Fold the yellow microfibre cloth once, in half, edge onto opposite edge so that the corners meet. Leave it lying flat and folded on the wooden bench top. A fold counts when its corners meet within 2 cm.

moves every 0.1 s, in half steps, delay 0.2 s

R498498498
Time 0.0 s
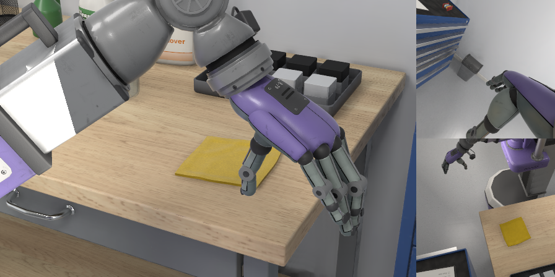C528 R520597398500600500588500452093t515490622i521603619m504605623r487605619l472601598e472560403

hold
Ri501500500r500493502l500498501
Ri502500500m501500500r500464501l501481507
Rm502500500r501442485l504457503
Rm502500500r503438464l509439482
Ri501500500r504460461l509451468
Rr503483471l507473470
Rl503492483
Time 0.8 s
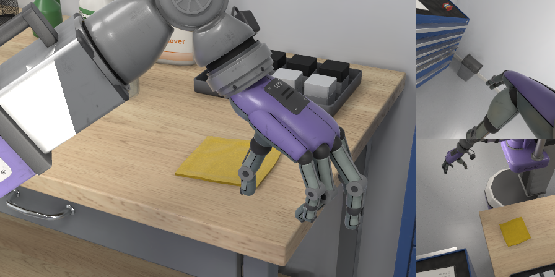C528 R520597397500600500588500452093t515490622i523603619m506605623r490541600l477548596e472560403

Rr500499494
R496498506t500504500i500497501m500496500r500499497l501499497
R495500520t500507500i500494502m500493500
R490500537t500510500i500491503m500490500
R487500549500498500500t500511500i500492502m500489500
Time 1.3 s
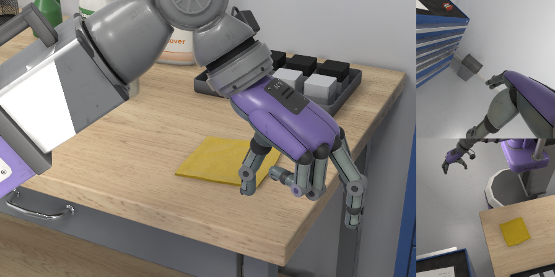C528 R520597398500600500588500452093t515492622i524602620m506603623r491532579l481532571e472560405

R482500565t500511500i500491502m500489500
R481500577502498500500t500512500i500491501m500489500
R478502592502498500500t500510500i500490501m500489500
R474504604500496500500t500507500i500489500m500488500
R471508612500496500500t500506500i500489500m500488500
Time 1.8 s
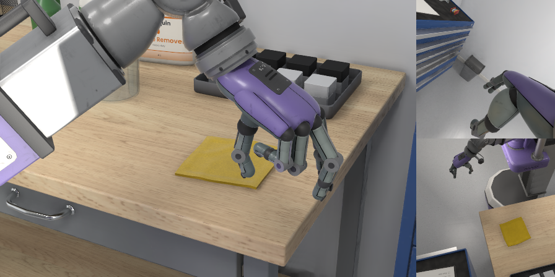C528 R516598414500600500588500453064t515509622i524588623m506587623r491531578l481532571e469560418

R471510616502496500500t500505500i500489500m500488500
R473512612502496500500t500505500i500489500m500495500
R473514614t500506500i500495500m500495500
R473518614502496502500t500507500i500495500m500496500
R473520614t500508500
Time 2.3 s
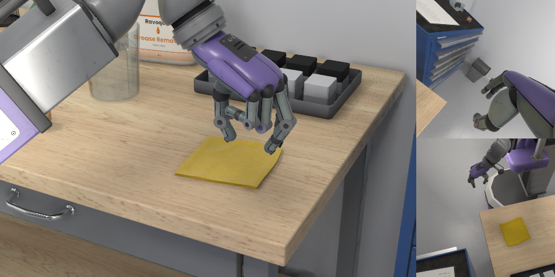C528 R509601444501600499590499456037t515518622i524570623m506571623r491531578l481532571e463563441

R473526612502496500500t500504499i500496500m500497499
R473530610502496500500t501517495i499489498m500490497r500499497l501500497
R473534608t500502500i500499500m501500500r500500499l501500500
R475540608502496502500t500506499i500498500m500498500l501500500
R474546604t499495502i500506501m500505502r500501501
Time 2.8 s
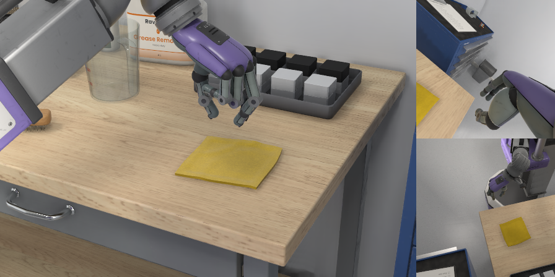C528 R503607469501600500591499458017t516531620i523563622m506563621r491531577l481532569e458568464

R476552600500496500500i500503500m500503501l501501501
R478558594i500503500
R481562585502496500500
R484562569
R485562555502496500500t500499500
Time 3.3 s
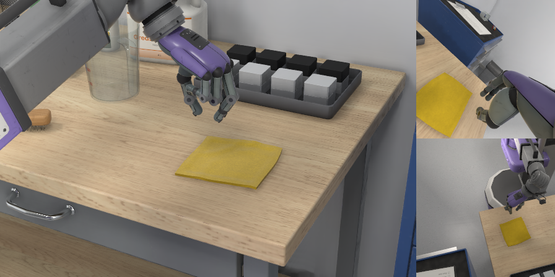C528 R497620495500600499592499460024t515528622i523567623m506567623r491532578l482532570e454579485

R488558541
R492550531
R495542520
R497534514
R496520508
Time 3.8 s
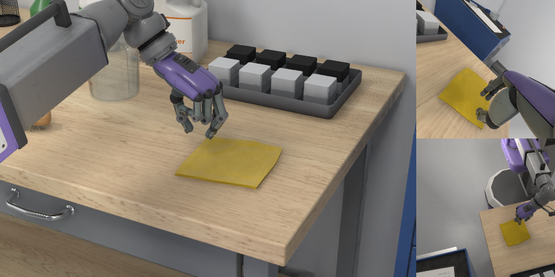C528 R494636507500600500593499462025t515528622i524567623m506567623r491532578l482533570e452590494

R498508502
hold
hold
R500498498500498500500
hold
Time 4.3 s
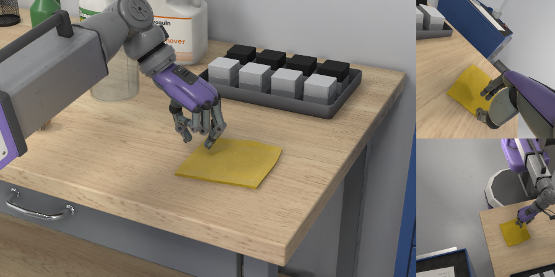C528 R494638508500600500593500462025t515528622i524567623m506567623r491532578l482533570e452593494

R502500498
R508510500
R512520499
R514526499500500502500
R512524499
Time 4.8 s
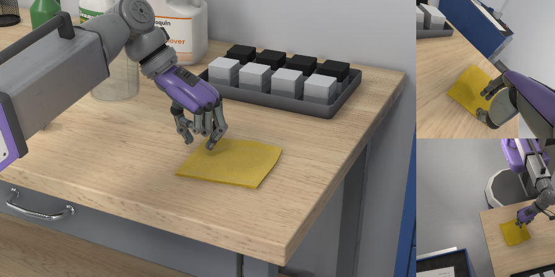C528 R495641508500600500593500463025t515528622i524567623m506567623r491532578l482533570e453595495

R508520500
R504514498
R500508498
R500506498
hold
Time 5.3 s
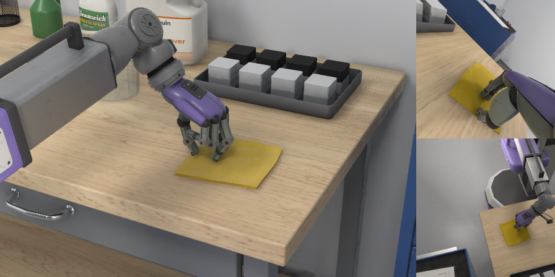C528 R497645509499600500593500463025t515528622i524567623m506567623r491532578l482533570e455598495

R500504498
hold
Rm500501500
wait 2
Rt500501500i500499500m500498500
R502504498t500504500i500496500m500496500
R504504496
R506502496i500495500m500496500
R506502496t500504500i500495499m500496500
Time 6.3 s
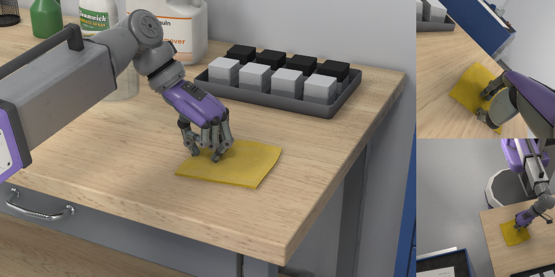C528 R497646508500600500593500463019t515530622i524564623m506564622r491532578l482533570e455599495

R506504496m500496500
R504504496t500504500i500497499m500496500
R504504496t500504500i500499500m500496500
R506502496t500504500m500496500
R506504496t500504500m500496500
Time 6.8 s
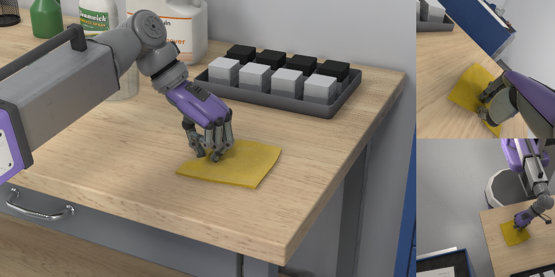C528 R498646508499600500593500463010t515534622i523559622m506558622r491532578l482533570e457599494

R506504496t500504500m500496500
Rt500504500i500499500m500496501
Rt500505500m500496500
R502502498t501500500m500495500
Ri500497499m500494500
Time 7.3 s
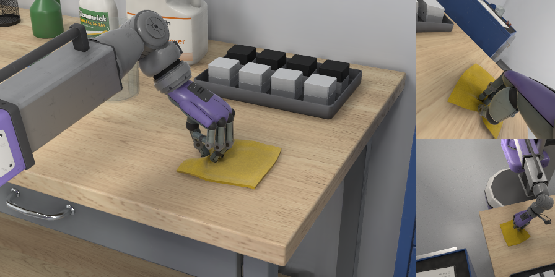C528 R499645508499600500593500463005t514536622i523558622m506553623r491532578l482533570e458599494

R500504498i500496499
Rm500499499
Ri500501500
Ri500499500
Ri500497500
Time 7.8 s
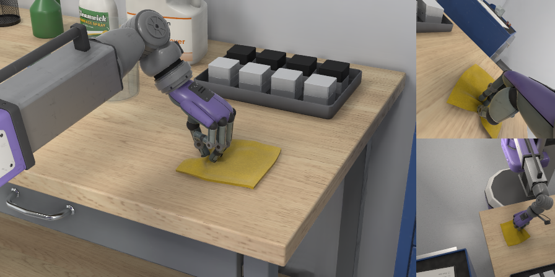C528 R499645507500600500593500463004t515535622i523555621m507552623r491532578l482533570e458599494

Ri500503501
Ri500501500
Ri500498500
R500498498
R502496498502500504500i500498500
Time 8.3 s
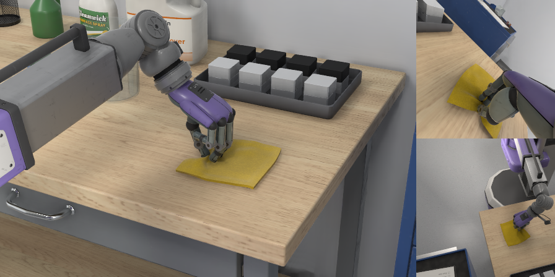C528 R499646507500600500593500463004t515535622i524555621m507552623r491532578l482533570e458599494

R504492496507502512500i500497499
R510486493511502519500i500496499
R515478491514504529500
R521474489516504533500t501511497i499497499m499495498r500499499
R527476484516504535500t503528488i497490496m498486493r500499496l501499497
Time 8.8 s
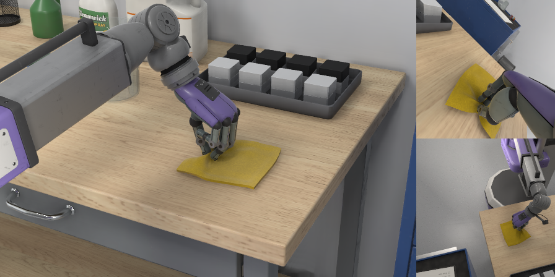C528 R501643507487599506592514462002t515534622i524551620m507552623r491532578l482533570e464594492

R531482482516502535500t506541475i494483491m497479487l501499496
R533488482516502535500t508543472i494481490m497477485r500499496l502499496
R535492482516504535500t508543471i493482490m497476485r500499496l502500496
R535496482516504533500t508543471r500499496l502500496
R535500482516504533500i494482490r500499496l501499496
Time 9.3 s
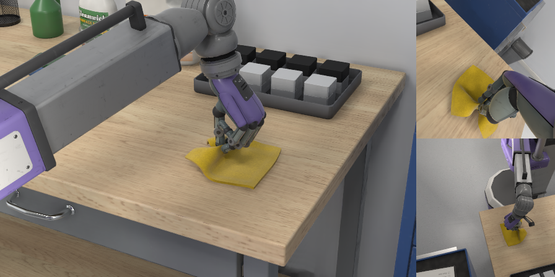C528 R508639504457588521580548464000t514537622i523548619m506550623r492530573l483531565e485587484

R533504482518502535500t508544471i493481490m496476485r500499496l501499496
R533508482518504535500r500499496l500499496
R531512484516504533500t508545470m496476484r500499496
R525514486514502529500r500499496l500500498
R519512489511502521500r500500496l501501498
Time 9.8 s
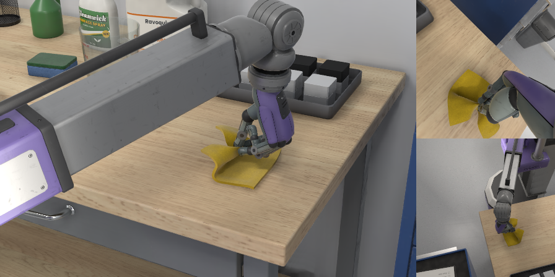C528 R514640501437571532564571469000t514537622i523547619m507549623r492529568l483530559e506589475

R511506491507502514500r500500496
R504502496
Rr500500497
hold
hold
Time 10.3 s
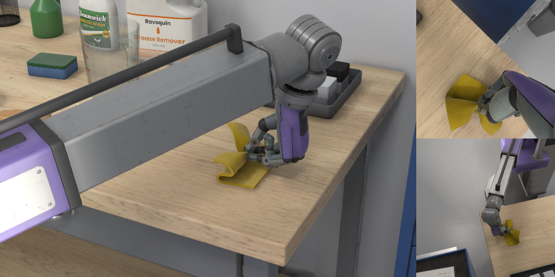C528 R517642500430561536555579473000t514537622i523547619m507549623r492529565l484531556e514593472

hold
Rl500500501
R498498498
hold
hold
R498498498
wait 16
Rt508543473i494485491m497479486r499500499l500500501
Rt504526487i498497498m499494494r499500503l500500502
Rt501500498i501514503m500513499r499502510l500500508
Rt501488500i501521504m500519500r500501509l500501509
Rt501485500i501522504m499520500r500501506
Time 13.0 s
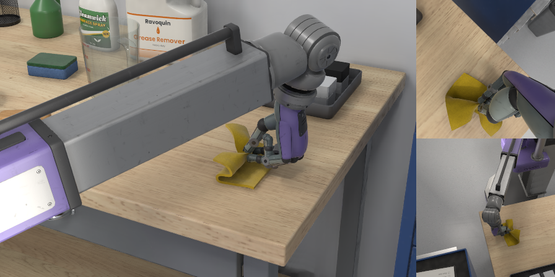C528 R517642499430561536555579473000t515538622i523551620m507553623r492529568l483531559e514593472

Rt500486501i500514502m499513500r500501503
Rt500495500i499505500m500504500r500501503l500501502
Rr500501503l500501502
Ri500501500r500501503l500501505
hold
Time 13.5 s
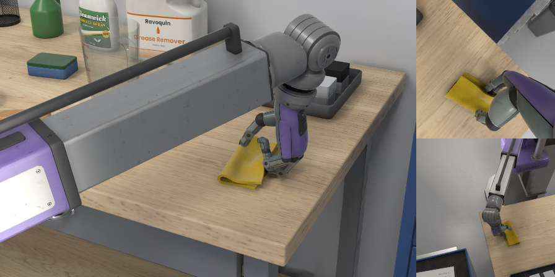C528 R517642499430562536555579473030t515525622i523570623m506570622r492531577l482532567e514593472

Rl500500503
hold
Rm500502501
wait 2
R498498500493500486500
R496498500486500473500
R494498502482500463500
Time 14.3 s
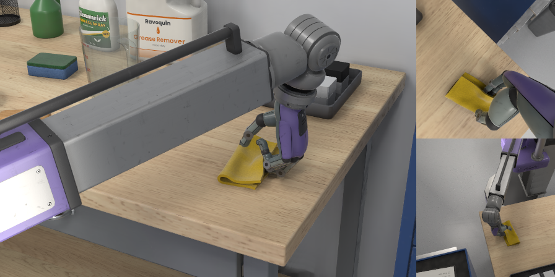C528 R517642499433566534559575470030t515525622i524569623m506570623r492532579l482532570e513592472

R494498500482500463500
R494498502480500463500i500502500
R494500502480500463500
R496502502482500463500
R496502500482500463500
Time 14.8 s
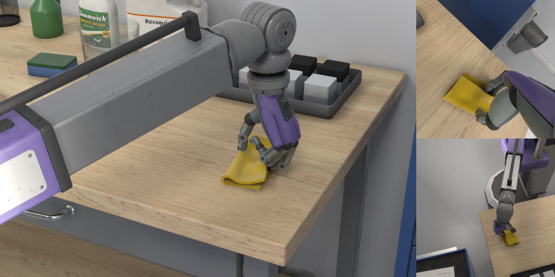C528 R517643500458588522578548460031t515525622i523570623m506570623r492532579l482532570e497590480

R496502500482500463500i501501501
R496502500482500465500
R500498498484500471500
R508492496489500477500i500499499
R514484493493500482500m500500499
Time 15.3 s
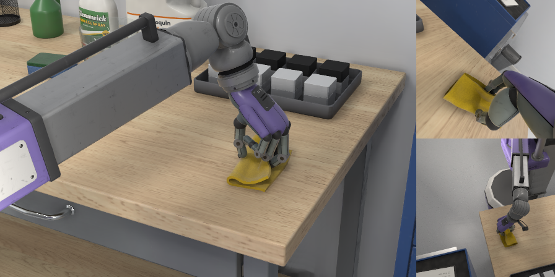C528 R517644499482598509587520456031t515525622i524571624m506571623r492532579l482532570e482593486

R517474491495500488500m500499499
R517456491
R515438491m500499500
R512424493
R508418494
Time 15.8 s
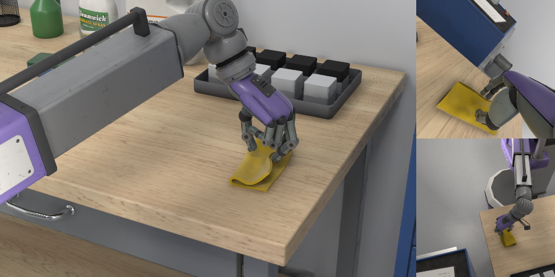C528 R522636498491599505589511455031t515525622i524570623m506570623r492532579l482532570e482588486

R504430496
R502448496
R502474498
R500490498
hold
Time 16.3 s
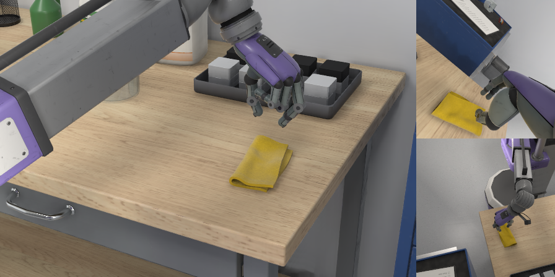C528 R523621497491599505589511455030t515525622i524570623m506570623r492532579l482532570e484575486

hold
hold
hold
hold
hold
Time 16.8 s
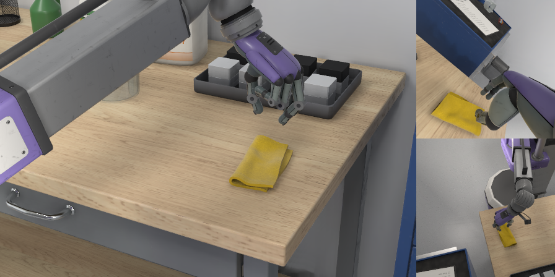C528 R523621497491599505589511455030t515525622i524570623m506570623r492532579l482532570e484575486

hold
hold
hold
hold
hold
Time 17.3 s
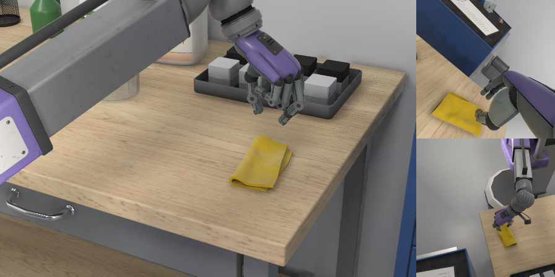C528 R523621497491599505589511455030t515525622i524570623m506570623r492532579l482532570e484575486

done
